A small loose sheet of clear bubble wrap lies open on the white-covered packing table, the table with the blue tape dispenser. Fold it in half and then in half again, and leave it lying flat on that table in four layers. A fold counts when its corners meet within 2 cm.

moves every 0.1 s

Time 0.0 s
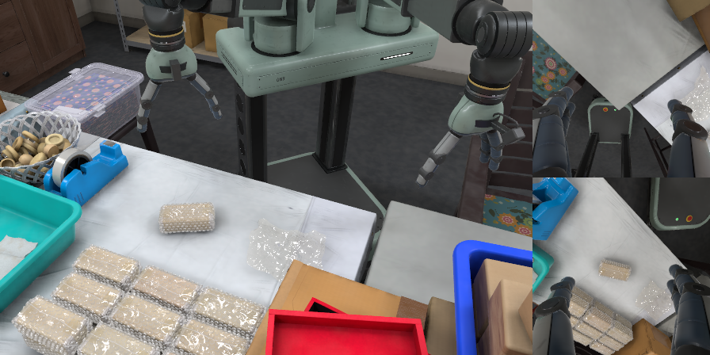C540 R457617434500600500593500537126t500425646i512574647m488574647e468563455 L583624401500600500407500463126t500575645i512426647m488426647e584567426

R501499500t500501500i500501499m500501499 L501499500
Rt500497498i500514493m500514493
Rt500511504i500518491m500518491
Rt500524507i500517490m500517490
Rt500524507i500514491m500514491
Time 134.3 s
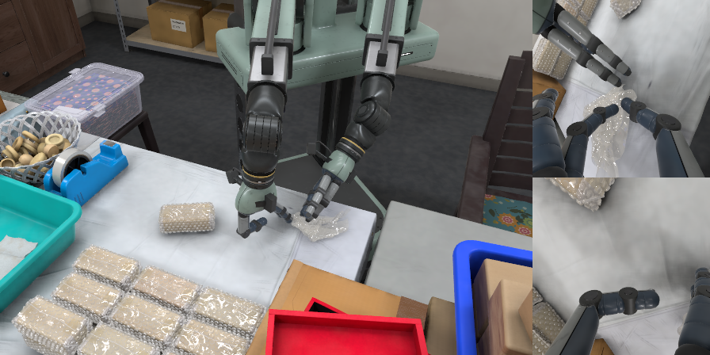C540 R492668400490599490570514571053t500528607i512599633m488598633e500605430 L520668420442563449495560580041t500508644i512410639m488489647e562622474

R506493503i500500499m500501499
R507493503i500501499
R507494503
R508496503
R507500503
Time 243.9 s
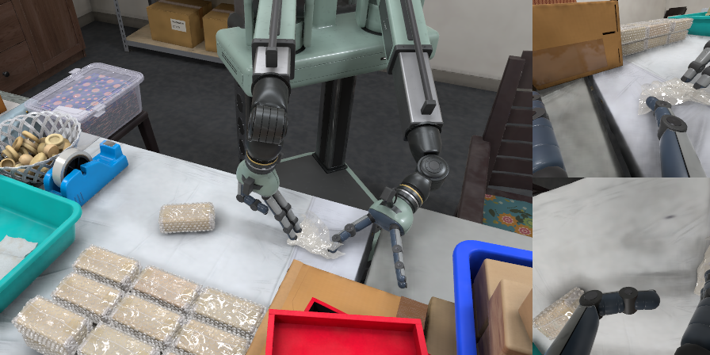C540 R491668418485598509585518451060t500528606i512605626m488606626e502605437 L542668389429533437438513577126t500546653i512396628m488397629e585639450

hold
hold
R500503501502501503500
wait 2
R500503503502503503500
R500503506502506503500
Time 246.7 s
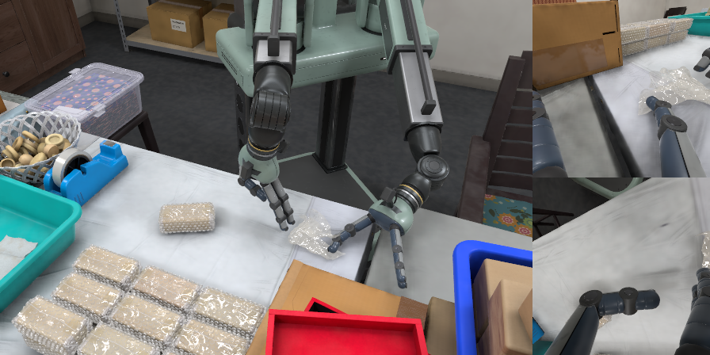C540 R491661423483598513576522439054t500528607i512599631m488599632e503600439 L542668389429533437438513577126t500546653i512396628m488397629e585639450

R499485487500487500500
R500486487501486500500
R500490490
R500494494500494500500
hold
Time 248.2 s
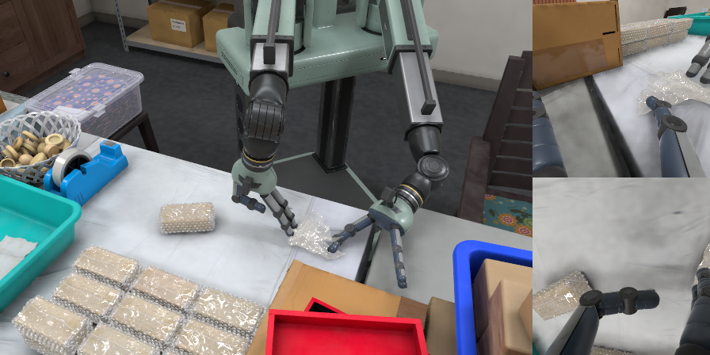C540 R489665415484598507592517464054t500528607i512599631m488599632e501603435 L542668389429533437438513577126t500546653i512396628m488397629e585639450

R504512499
R504511499
R502512499
R501513500
R501512500
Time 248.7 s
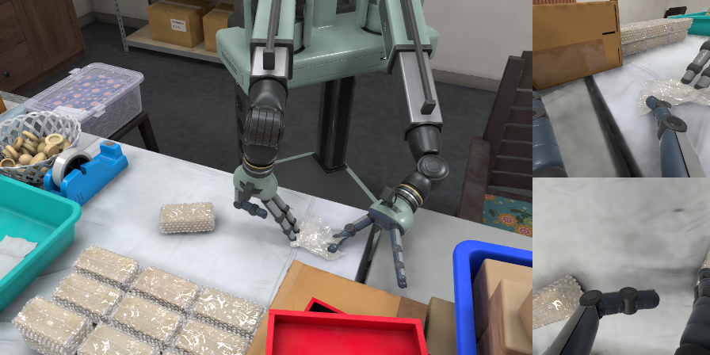C540 R490669414486599505592515463056t500528607i512601630m488601630e500605436 L542668389429533437438514577126t500545653i512396628m488397629e585639450

hold
hold
L500503499
hold
hold
Rt500500499 L502498501
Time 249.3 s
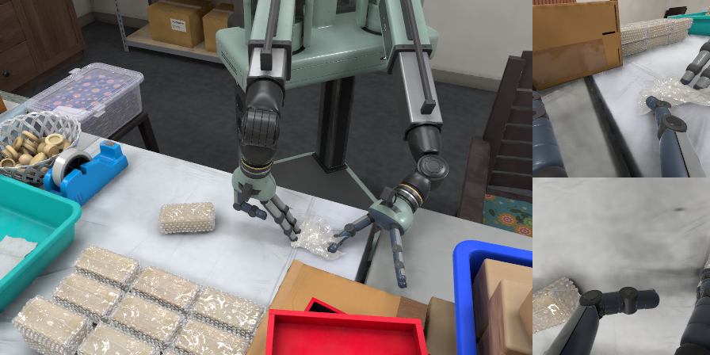C540 R490670414489599504592512463057t500528607i512602629m488603629e499606436 L542668389430533437438514577126t500545653i512396628m488397629e585639450

L504493504
L509493508
L514494512
L517497514
L519499516
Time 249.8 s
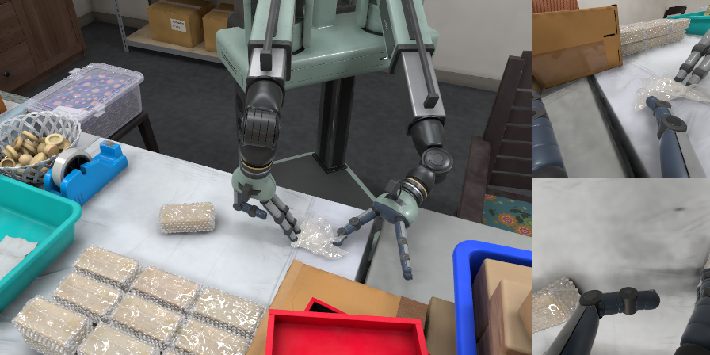C540 R490670414489599504592512463057t500528606i512602629m488603629e499606436 L545666393430534437438515577126t500545653i512396628m488397629e588637454

L521497518
L523493519
L522489519502501498500
L516485516503502496500
L505480510507504490500
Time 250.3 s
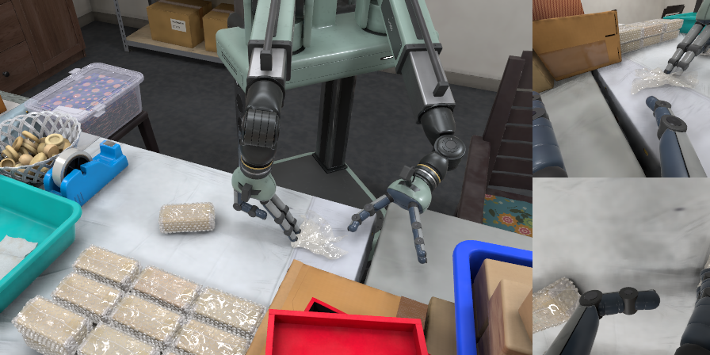C540 R490670414489599504592512463057t500528606i512602629m488603629e499606436 L553663400430536438439515578126t500545653i512396628m488397629e594633461

L494476504510505485500
L486473500512506482500
L484473497513506481500
L481476494512506482500
L477481492510505485500
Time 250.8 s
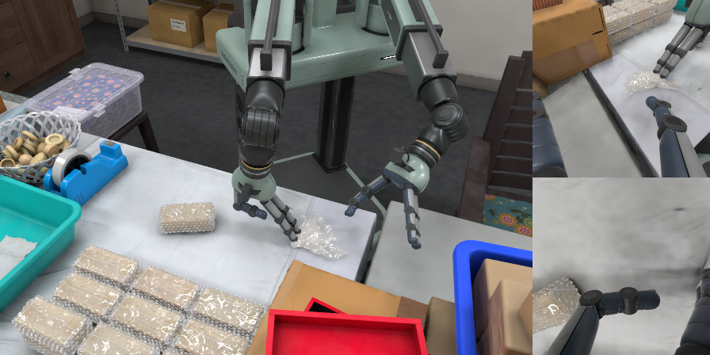C540 R490670414489599504592512463057t500528606i512602629m488603629e499606436 L549654401436559451449515584126t500545653i512396628m488397629e588613456

L470490488507503490500
L464498485
L461503483
L462507484
L469512488
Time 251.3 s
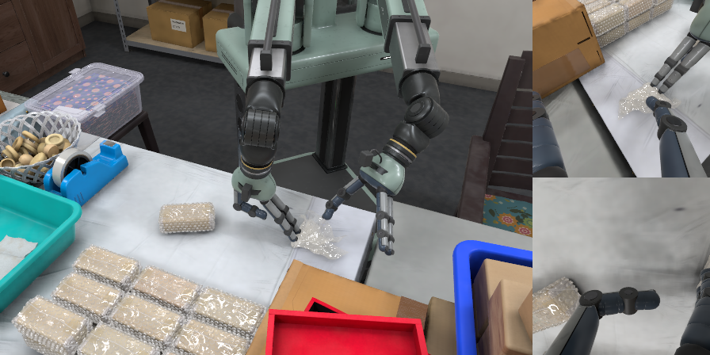C540 R490670414489599504592512463057t500528606i512602629m488603629e499606436 L535653396441568456452514587126t500545653i512396628m488397629e574608447

L478517493
L485520496
L489520498
L493519499
L496516499
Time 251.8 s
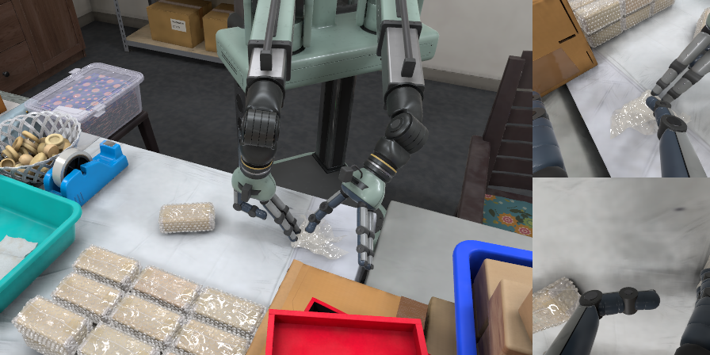C540 R490670414489599504592512463057t500528606i512602629m488603629e499606436 L528660394441567456452514587126t500545653i512396628m488397629e568615445

L498514499
L499513499
L500513499
L500512499
L500510499
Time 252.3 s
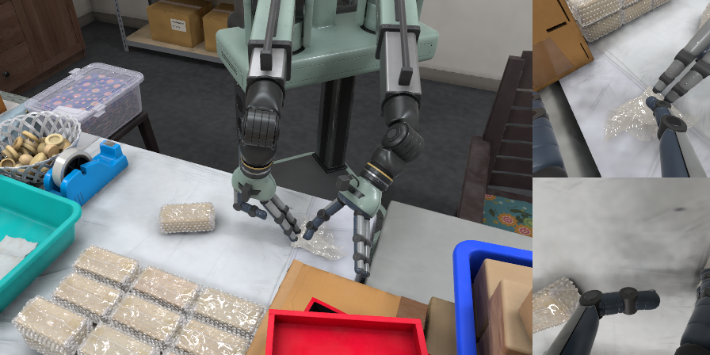C540 R490670414489599504592512463057t500528606i512602629m488603629e499606436 L528665394440567456452514587126t500545653i512396628m488397629e568619444

hold
hold
hold
R501496499502500504500 L500506499499500498500
R502487499
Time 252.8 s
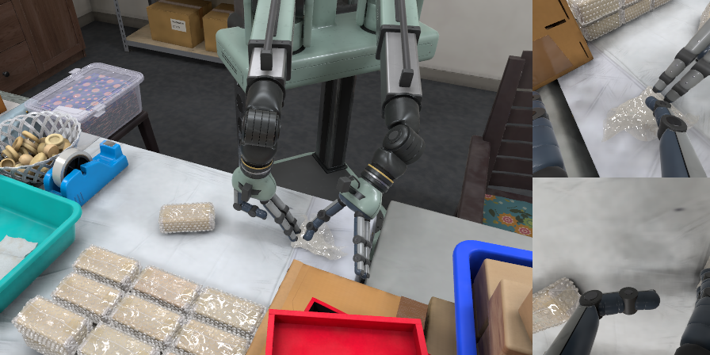C540 R490670414489599504592512463057t500528606i512602629m488603629e499606436 L528665394440567457452513587126t500545653i512396628m488397629e568619444

R503483502
R504483505502499505500
R504490508
R505497509
R504505508501500501500
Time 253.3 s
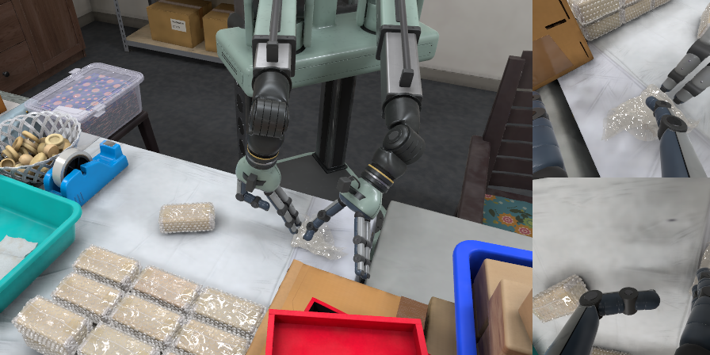C540 R491665416484599505592517464054t500528606i512599631m488599632e502602438 L528665394440567457452513587126t500545653i512396628m488397629e568619444

R503510505
R501512501t500500501
R501512500
R501512499
R501512500
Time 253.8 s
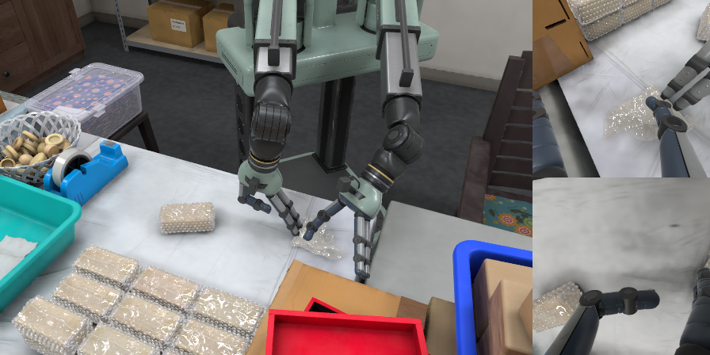C540 R492668418484599505592516464054t500528607i512599631m488600631e503605439 L528665394440567457452513587126t500545653i512396628m488397629e568619444

hold
R501509499
hold
hold
hold
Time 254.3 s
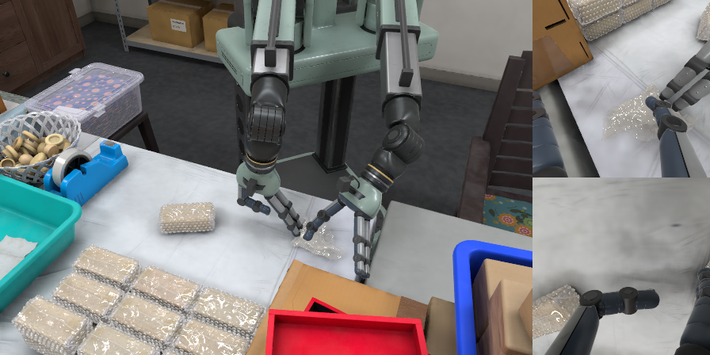C540 R492670418487599504592513464056t500528607i512600631m488602629e501606440 L528665394440567457452513587126t500545653i512396628m488397629e568619444

hold
R501502499502500502500 L500493500499500499500
R500500500500500501500 L501481500
R500499500500500501500 L501472500
R500498500 L501468500499499500500
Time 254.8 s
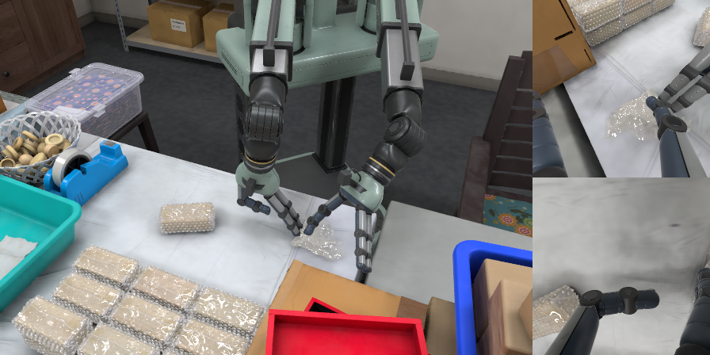C540 R492670418489599503592511464055t500528607i512600631m488601630e500606441 L528660394440567456452513587126t500545653i512396628m488397629e568615445

R500491500 L501470503
R500482500502500503500 L502474507499498501500
R499475501 L506482518498496503500
R499471501502500503500 L510490529496494506500
R499470501 L513497538494492507500
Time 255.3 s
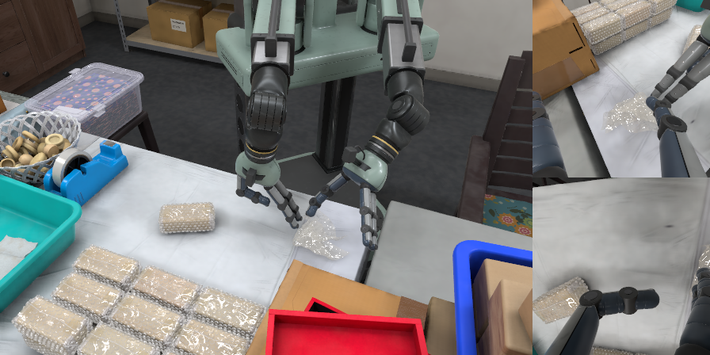C540 R491662418486599505592515464054t500528607i512599631m488599632e501600440 L530652400440564452447514584126t500546653i512396628m488397629e570609452

R500471501501500502500 L514501542494491508500
R503474500501499502500 L514503543494490508500
R508478500501497502500 L514504542494490508500
R515486500501493501500 L512510537495492506500
R522492500501490501500 L509517531497493503500
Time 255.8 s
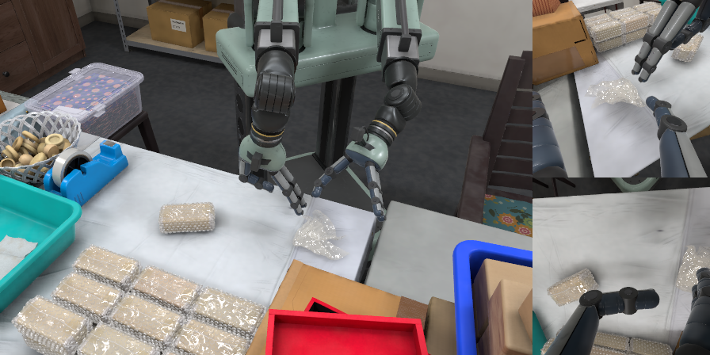C540 R494653418484599505593517468054t500528607i512599631m488599632e504593440 L535654416441553439436515575126t500546653i512396628m488397629e574614475

R526497500500488500500 L506524525499494501500
R527499500500488500500 L504526521500495500500
R520499500500491500500 L503520514
L502511508500498500500
hold
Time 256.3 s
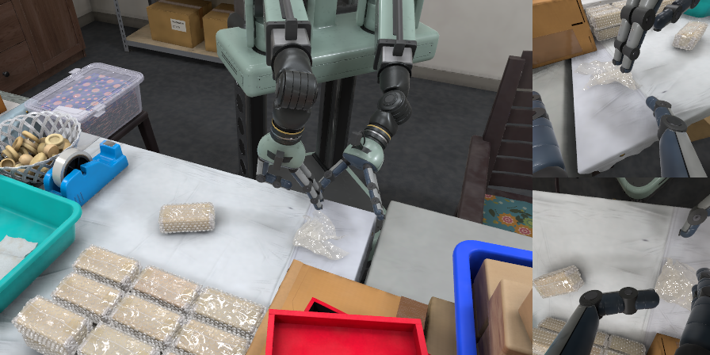C540 R502653418483598503596518480054t500528607i512599631m488599632e511592441 L536661422444552436431515571126t500546653i512396628m488397629e574621485

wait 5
L500499500
hold
hold
Ri500488509m500488508
Ri500483511m500483511
Ri500483511m500483511
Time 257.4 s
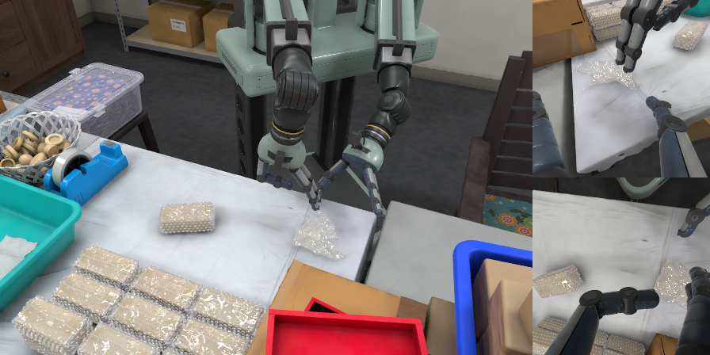C540 R502653418483598503597517480045t500528607i512590638m488590638e511592441 L536662422445553436431515571126t500546653i512396628m488397629e574621485

Ri500487507m500486507
Ri500490504m500490504
Rt500500499
Rt500500498i500494501m500494501
Ri500494501m500494501
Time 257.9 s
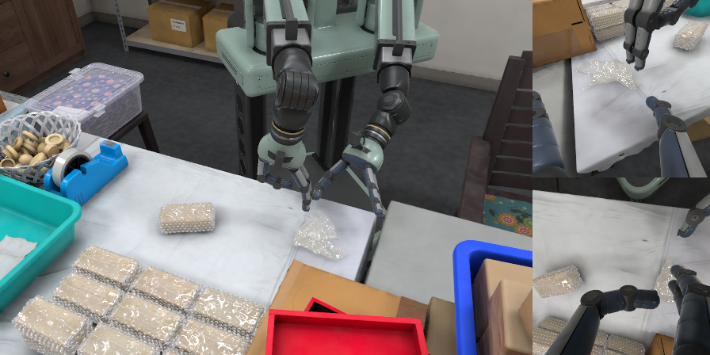C540 R502653418483598503597517480029t500528606i512574646m488574646e511592441 L536662422445553435431515571126t500546653i512396628m488397629e574621485

Ri500495501
hold
hold
hold
R494502499499506496500t500500498 L510502492497499505500
